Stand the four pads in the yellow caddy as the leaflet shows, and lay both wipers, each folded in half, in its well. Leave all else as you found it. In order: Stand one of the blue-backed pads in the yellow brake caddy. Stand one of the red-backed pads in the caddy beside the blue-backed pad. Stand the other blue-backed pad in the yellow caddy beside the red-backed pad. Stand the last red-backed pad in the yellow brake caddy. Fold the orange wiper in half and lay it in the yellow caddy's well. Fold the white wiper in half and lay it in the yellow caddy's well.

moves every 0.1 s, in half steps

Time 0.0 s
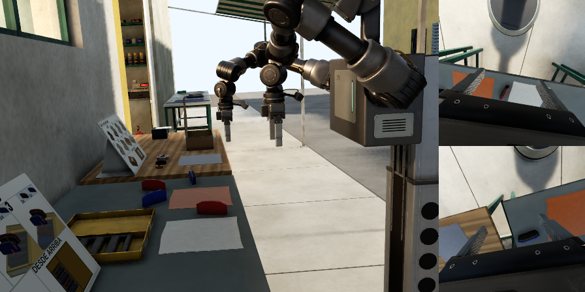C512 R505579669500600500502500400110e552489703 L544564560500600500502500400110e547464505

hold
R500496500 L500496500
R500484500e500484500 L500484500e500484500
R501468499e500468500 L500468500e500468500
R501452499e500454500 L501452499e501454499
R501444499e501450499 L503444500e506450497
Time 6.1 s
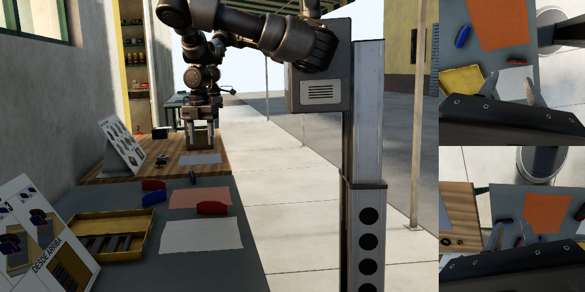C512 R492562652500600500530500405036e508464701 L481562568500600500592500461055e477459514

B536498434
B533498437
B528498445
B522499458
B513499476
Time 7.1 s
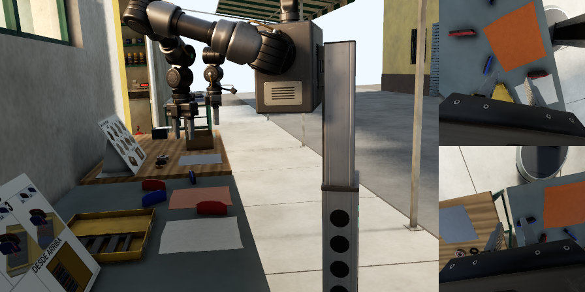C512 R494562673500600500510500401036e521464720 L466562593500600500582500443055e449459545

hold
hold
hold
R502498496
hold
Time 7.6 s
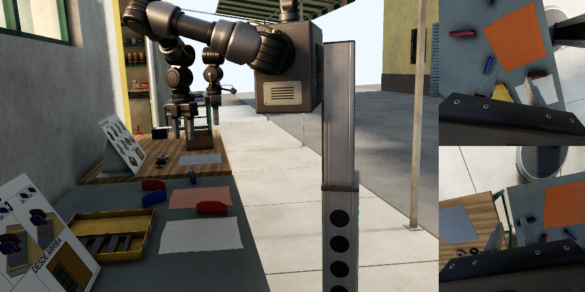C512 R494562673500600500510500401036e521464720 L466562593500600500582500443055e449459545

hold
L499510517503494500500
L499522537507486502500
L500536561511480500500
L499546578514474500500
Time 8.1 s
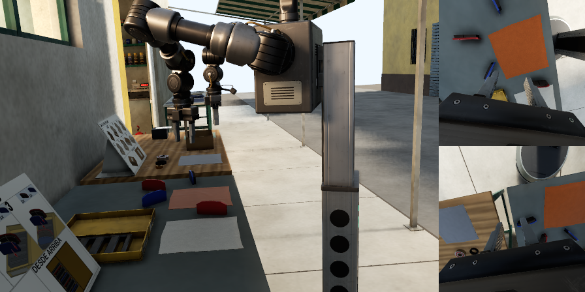C512 R493562673500600500510500401036e521464720 L466568602499600505588503452055e448463549

L499552589517470501500
L499554592517468501500
L500554593518466499500
L499554592518468499500
L499554592520468498500e510562546
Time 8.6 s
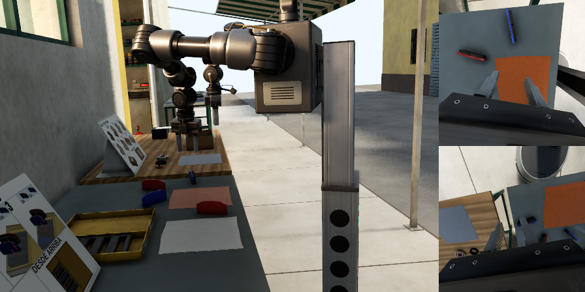C512 R493562673500600500510500401036e521464720 L465582626497598519598507479055e448480562

L499554592520468498500
L499554592520468498500
L500554593520468495500
L499552592520470495500
L499550586519472493500
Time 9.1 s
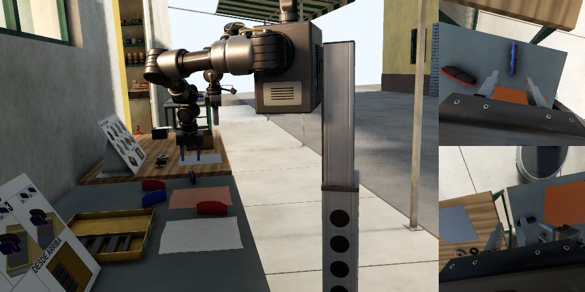C512 R493562674500600500510500401036e521464720 L465595649494594533600504508055e453497573

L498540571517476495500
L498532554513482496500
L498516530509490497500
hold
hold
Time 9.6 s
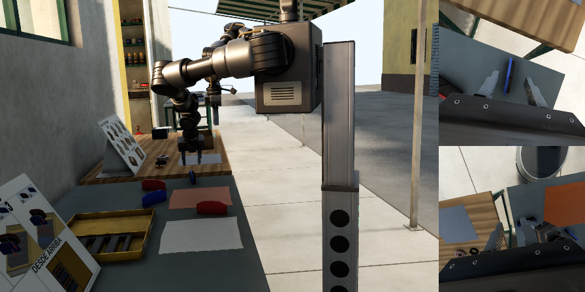C512 R493562674500600500510500401036e521464720 L465601658493592540598500519055e457507578

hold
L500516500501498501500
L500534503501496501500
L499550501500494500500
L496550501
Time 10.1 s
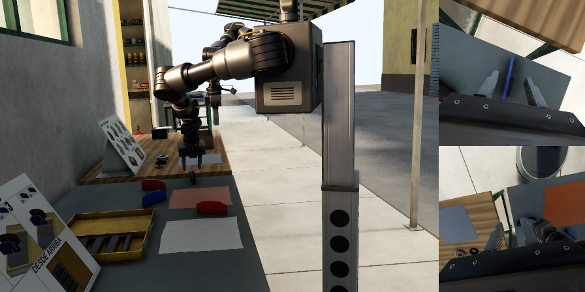C512 R493562674500600500510500401036e521464720 L464608659491591540598500522055e458512579

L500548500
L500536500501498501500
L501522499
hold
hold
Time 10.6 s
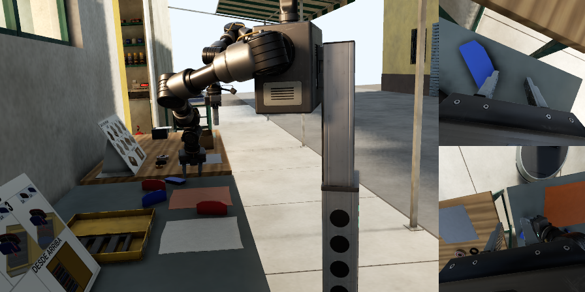C512 R493562674500600500510500401036e521464720 L464615659490591540597500523055e460518579

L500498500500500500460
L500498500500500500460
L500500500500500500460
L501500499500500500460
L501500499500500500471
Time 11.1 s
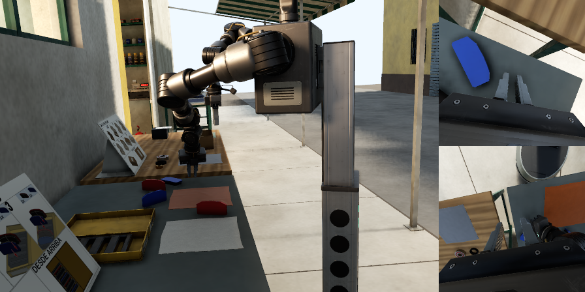C512 R493562674500600500510500401036e521464720 L464615658490591540597500523014e460518579

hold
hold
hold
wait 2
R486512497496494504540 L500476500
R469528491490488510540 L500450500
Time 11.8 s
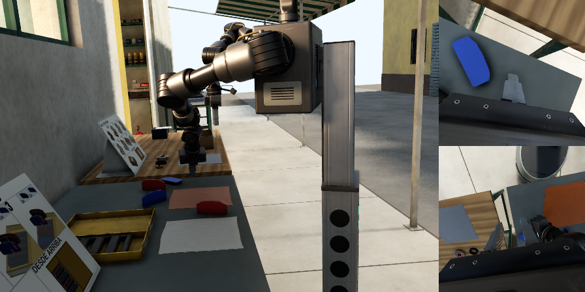C512 R492563673499600499512499401036e521465720 L464613658490591540597500523000e460517579

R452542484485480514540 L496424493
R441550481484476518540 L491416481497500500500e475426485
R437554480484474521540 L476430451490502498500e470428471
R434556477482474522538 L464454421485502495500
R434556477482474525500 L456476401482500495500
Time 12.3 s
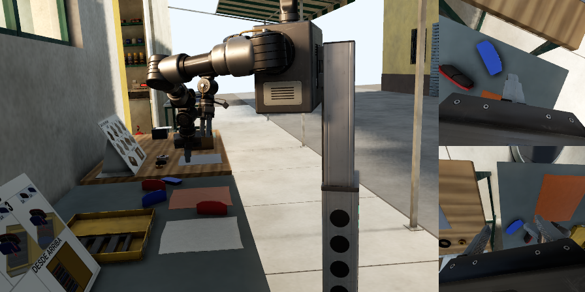C512 R478576669486598483532489406101e520479724 L460596650491593535598501522000e453501572

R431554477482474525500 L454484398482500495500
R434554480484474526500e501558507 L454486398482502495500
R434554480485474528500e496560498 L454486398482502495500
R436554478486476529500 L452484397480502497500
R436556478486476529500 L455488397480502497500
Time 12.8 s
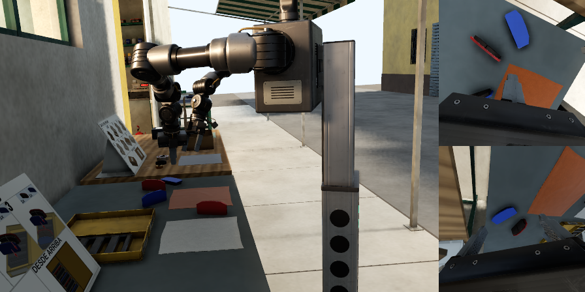C512 R461590663471589466555486418110e519495724 L448592624495598520598501521000e445493557

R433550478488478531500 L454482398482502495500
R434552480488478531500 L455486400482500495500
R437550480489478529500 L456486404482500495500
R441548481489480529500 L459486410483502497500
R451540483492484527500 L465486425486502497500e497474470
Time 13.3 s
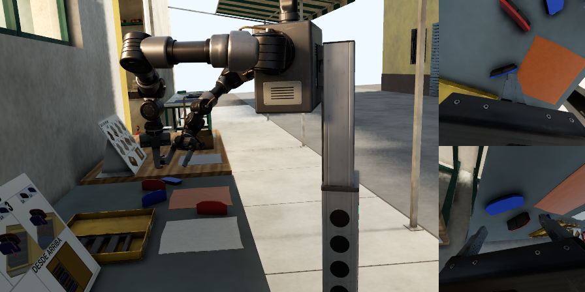C512 R445604658459576450573495432110e517513720 L437588599498600505598501520000e442486543

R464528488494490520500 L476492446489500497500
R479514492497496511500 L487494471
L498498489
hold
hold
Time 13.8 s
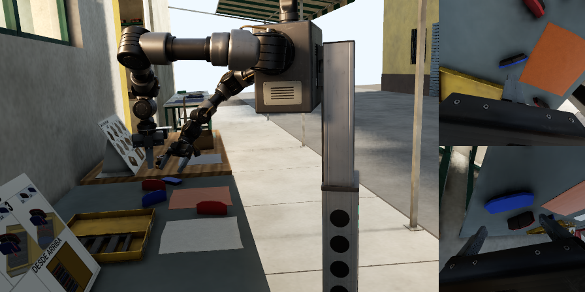C512 R440608656454571446576500435110e516518717 L433587591500600501598500520000e442483540

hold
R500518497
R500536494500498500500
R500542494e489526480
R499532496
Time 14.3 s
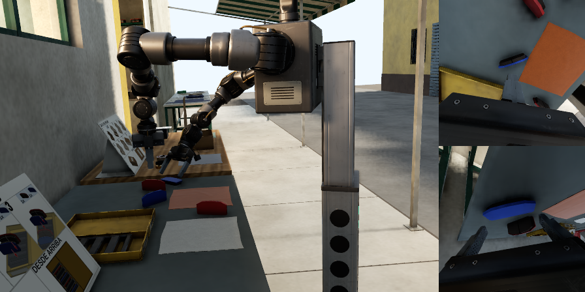C512 R440613656455571446577500436110e515522714 L433587591500600500598500520000e442484540

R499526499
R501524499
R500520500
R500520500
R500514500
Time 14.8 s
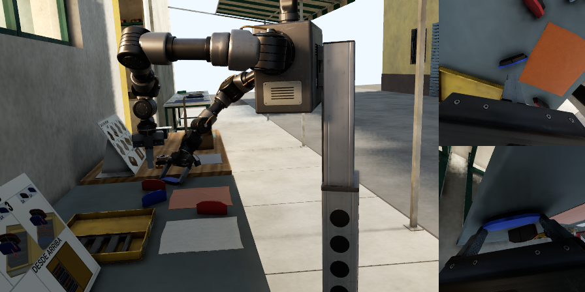C512 R440619655455571446577500436110e514527712 L433587591500600500598500520000e442484540

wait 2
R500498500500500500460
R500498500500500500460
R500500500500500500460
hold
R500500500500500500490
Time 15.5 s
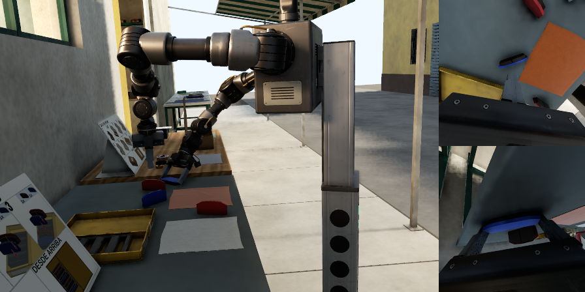C512 R440620655455571446577500436104e514527711 L433587591500600500598500520000e442484540

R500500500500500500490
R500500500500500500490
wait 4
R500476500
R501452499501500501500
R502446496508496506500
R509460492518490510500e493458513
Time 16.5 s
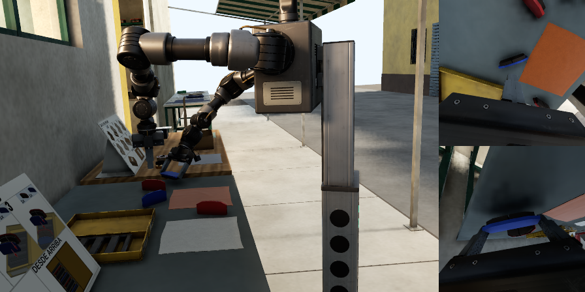C512 R440612655454572448578504437104e515522714 L433587591500600500598500520000e442484540

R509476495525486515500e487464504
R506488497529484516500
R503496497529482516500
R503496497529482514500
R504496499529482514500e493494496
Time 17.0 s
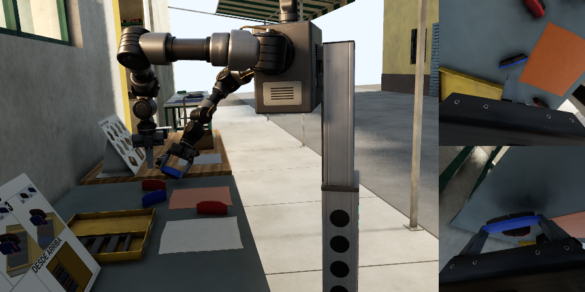C512 R441610654451577460584529454104e512515714 L433587591500600500598500520000e442484540

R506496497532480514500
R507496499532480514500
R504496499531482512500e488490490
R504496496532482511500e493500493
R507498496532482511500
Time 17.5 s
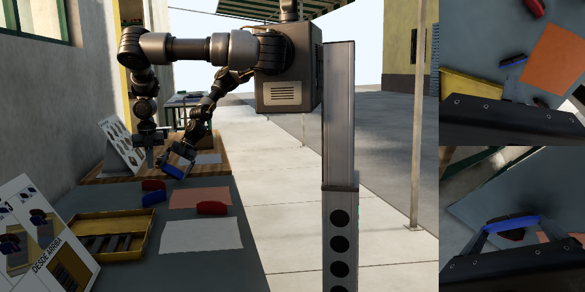C512 R443610654448581474585548480104e509514712 L433587591500600500598500520000e442484540

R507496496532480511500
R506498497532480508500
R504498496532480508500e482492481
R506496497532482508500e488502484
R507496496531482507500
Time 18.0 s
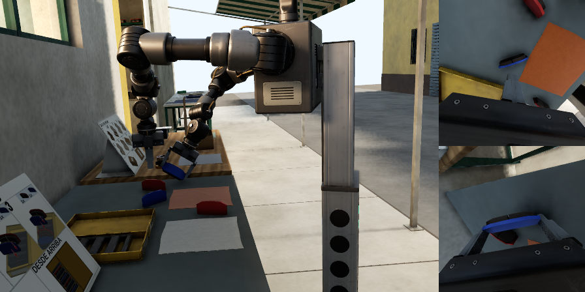C512 R444610653445582488582556509104e505512708 L433587591500600500598500520000e442484540

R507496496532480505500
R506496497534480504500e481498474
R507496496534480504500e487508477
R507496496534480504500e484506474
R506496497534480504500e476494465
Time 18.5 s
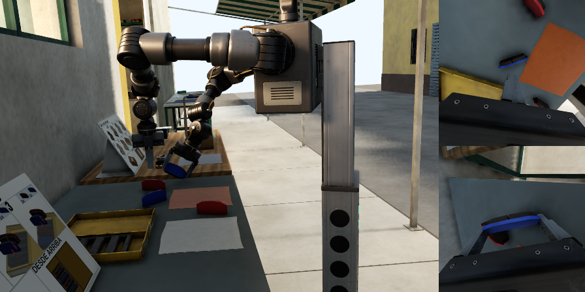C512 R446609652443582502575552540104e501512702 L433587591500600500598500520000e442484540

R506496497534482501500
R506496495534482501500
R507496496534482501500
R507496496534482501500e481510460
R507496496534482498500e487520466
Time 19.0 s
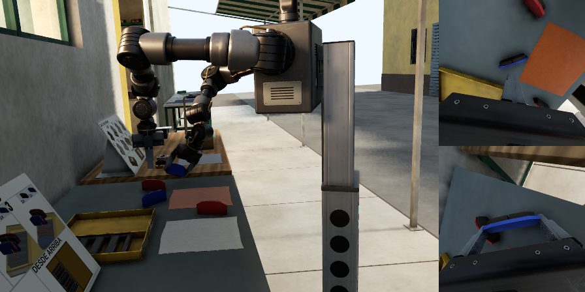C512 R447608651441579517566536566104e495511691 L433587591500600500598500520000e442484540

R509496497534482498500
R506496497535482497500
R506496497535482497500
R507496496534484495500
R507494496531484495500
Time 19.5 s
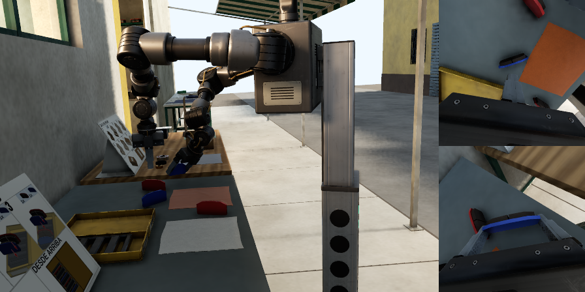C512 R449608651439574530555511583104e490515679 L433587591500600500598500520000e442484540

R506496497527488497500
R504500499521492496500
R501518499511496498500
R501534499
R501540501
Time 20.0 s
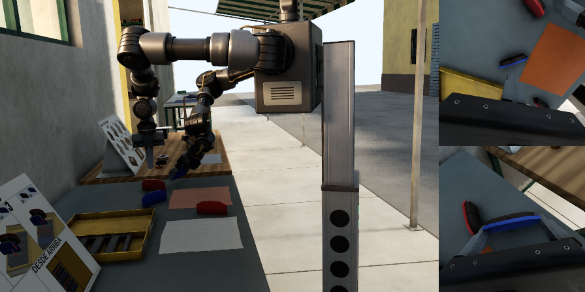C512 R449612650440571536550500586104e489519672 L433587591500600500598500520000e442484540

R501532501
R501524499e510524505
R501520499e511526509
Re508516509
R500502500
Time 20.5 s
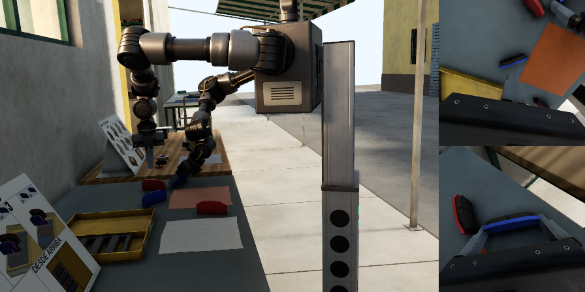C512 R449618650439571536550500586104e491524673 L433587591500600500598500520000e442484540

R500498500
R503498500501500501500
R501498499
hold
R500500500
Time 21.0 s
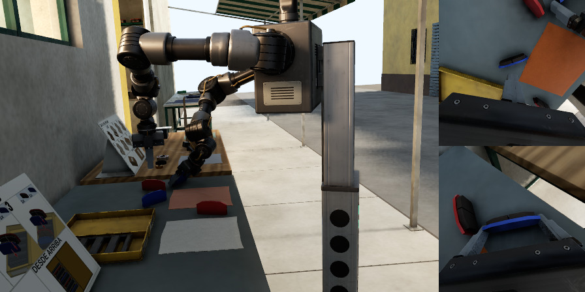C512 R449618650439571536550500586104e491525672 L433587591500600500598500520000e442484540

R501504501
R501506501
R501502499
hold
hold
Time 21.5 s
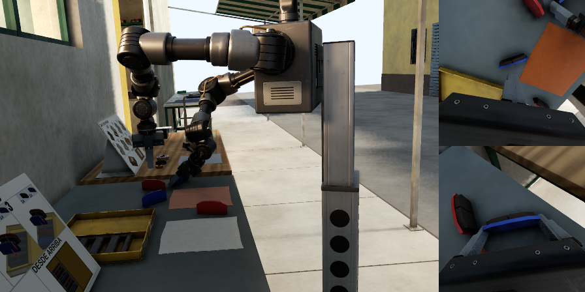C512 R449619650439571536550500586104e492525672 L433587591500600500598500520000e442484540

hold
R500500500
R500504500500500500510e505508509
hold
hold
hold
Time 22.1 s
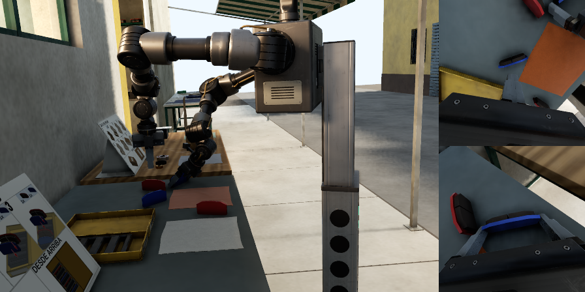C512 R449619650439571536550500586110e492526673 L433587591500600500598500520000e442483540

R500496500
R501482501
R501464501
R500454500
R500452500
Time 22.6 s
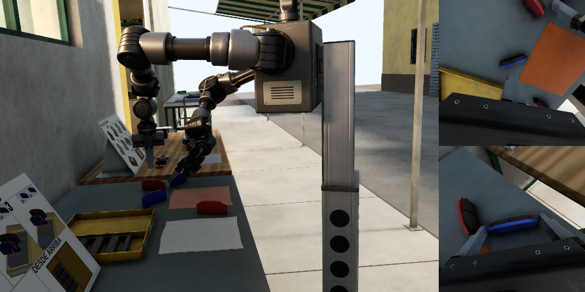C512 R449613650439571536550500586110e492524675 L433587591500600500598500520000e442483540

R500448500
R501446499e483458494 L501500504500502500540
R510444499493504498500e479436489 L506504521504508499540
R521446499487510495500e478422491 L511510544507516496540
R534460501480516491500e486424497 L519516570513524493540
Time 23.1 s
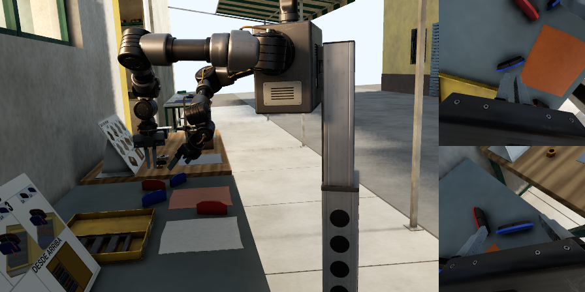C512 R451600650441573534553503585110e488511674 L434588595501600503599499514019e442485543

R544478500473522489500e493434507 L523520588516530493536
R550488500472526488500e494438508 L525522597519534493500
R551490502471526486500e501450518 L525522597519534493500
R551490499472528485500e507466534 L525522597520534495500e517530553
R551490499472528485500e514478544 L525522594521532496500
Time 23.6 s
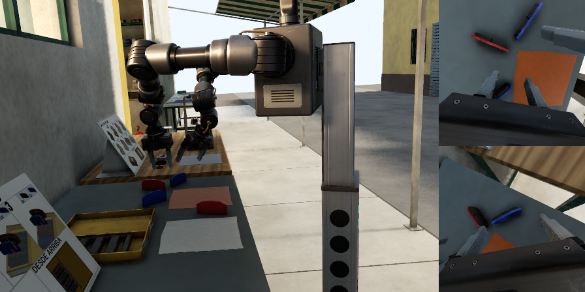C512 R463595650455585526570515569110e487498679 L441594619510598516599492485055e445493556

R550486497475528485500e512474539 L525520597523532498500
R552492497475528485500e512468530 L527524596521532499500
R550486497478528485500e510466529 L524518596523532501500
R552488497478530482500e513478534 L524522587523530501500
R550486497478530482500 L519516573520524501500
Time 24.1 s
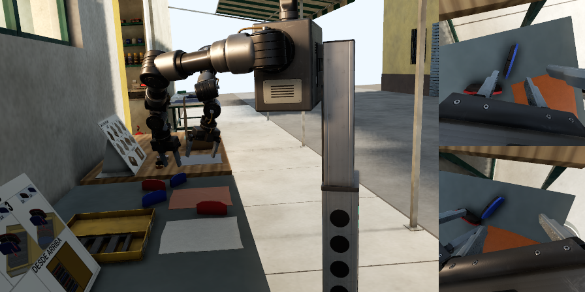C512 R476592650472595517587518546110e491490687 L447599644518593531590497457055e451500570

R550488497479530484500 L514514553514516500500
R548484499481530482500 L506504530507508502500
R550486497482530481500
R551486496484530480500
R550486497486530480500
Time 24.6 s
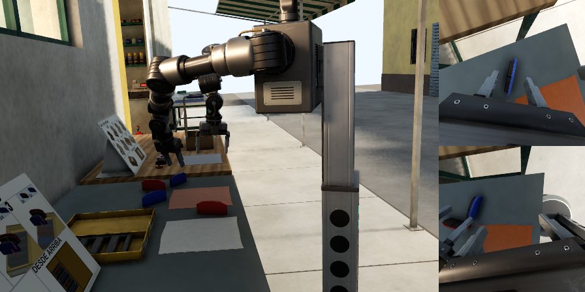C512 R489588649491599505598508518110e496489698 L449601651520592535586500449055e454504574

R540488498489524483500
R530490499492518488500
R517496501496510493500
hold
hold
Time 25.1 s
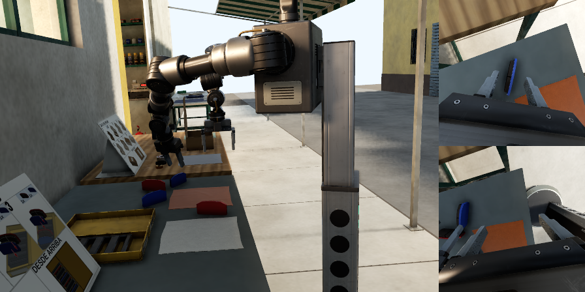C512 R496587649500600500600500504110e499488702 L449601651520592535586500450055e454504574

L500518497
L500536500
L503548500500500497500
L500550500
L499548499
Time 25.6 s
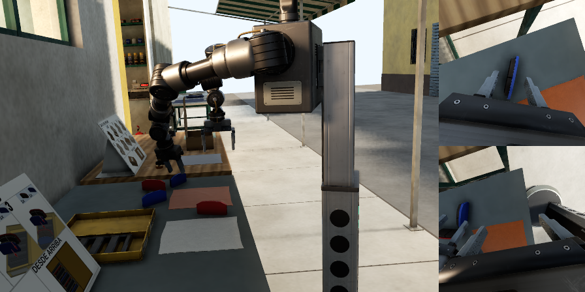C512 R495587649500600500600500504110e499488702 L449609651521591535586499450055e457511576

L500536500e514540506
L500520500
L501508499
hold
L500500500500500500460
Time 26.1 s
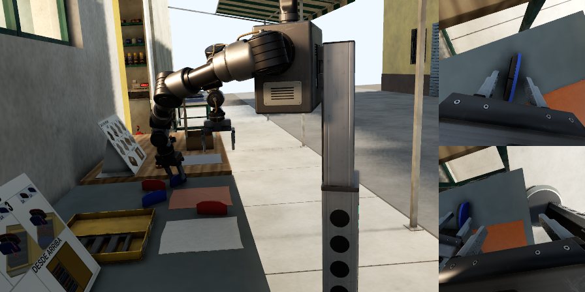C512 R495587649500600500600500504110e499488702 L449614651521591535586500450055e458516577

L500500500500500500460
L500500500500500500460
L501500499500500500460
hold
hold
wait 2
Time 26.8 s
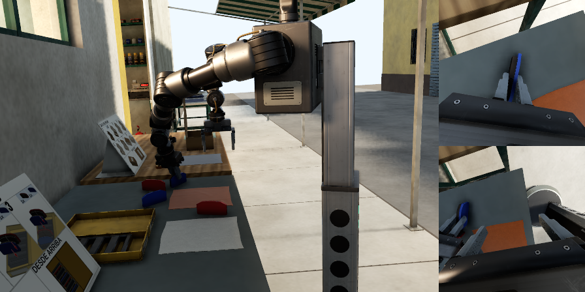C512 R495587649500600500600500504110e499488702 L449614651521591535586500450016e458516577

L500474500
L500446497
R501498499 L497416494
L498406483
L492428447500496500500
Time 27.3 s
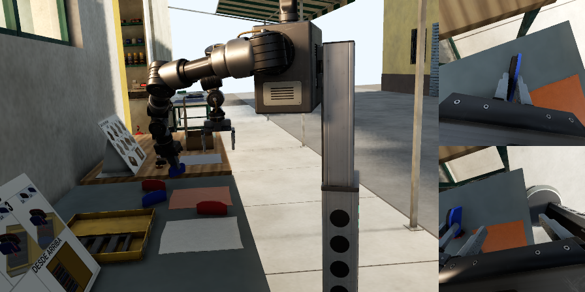C512 R495587649500600500600500504110e499488702 L449601649521591535587500450016e453505572

L486462412500490500500
L482490391500488500500
L481496386500488500500
L482500385499488499500
L484500389499488499500
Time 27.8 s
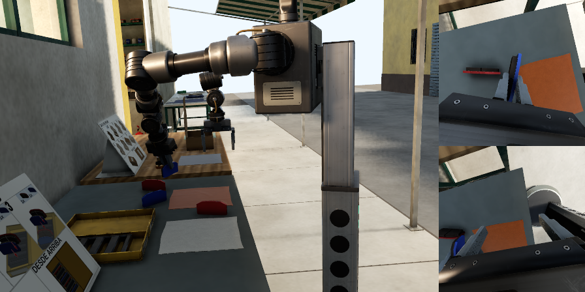C512 R495587649500600500600500504110e499488702 L444596623516592537591500459016e443499545

L484500389499488499500
L484500389500488500500
L482500388500488500500
L482500388500488500500
L484498389499490499500
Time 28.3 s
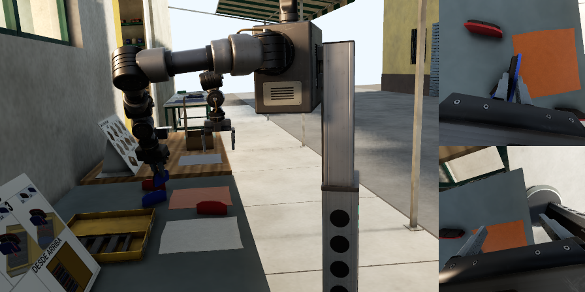C512 R495587649500600500600500504110e499488702 L440597595512592538595500469016e441498517

L485500391499490499500e514486407
L484500389500488500500
L484500389500488500500
L482500388500488500500
L484500389500488500500e540508402
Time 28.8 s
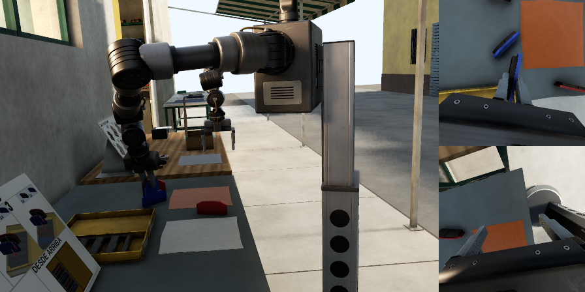C512 R495587649500600500600500504110e499488702 L435597566509592539598500478016e447496492

L482500391500488500500
L484500389500488500500
L482498391500488500500
L484500389500488500500
L482500391500488500500
